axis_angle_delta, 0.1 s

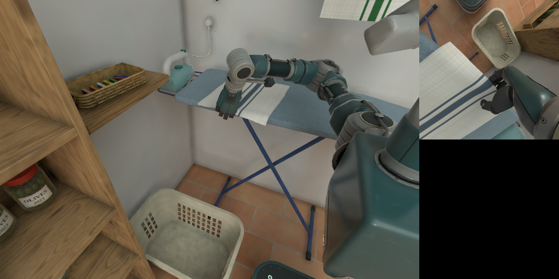R 449 -380 899, 29 -77 -57, 4 60 -80, 37, tips 15 21 124, 21 73 126, 4 74 125, -13 73 122, -27 75 109. Camera 221 311 1320, 33 -70 -63, -91 -42 0

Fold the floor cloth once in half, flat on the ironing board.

position: 0.0 0.1 -0.2; gripper: 3.1; thumb: 0.0 0.4 0.0; index: 0.0 -0.6 0.0; middle: 0.0 -0.5 0.0; ring: 0.0 -0.5 0.0; little: 0.0 -0.4 0.0
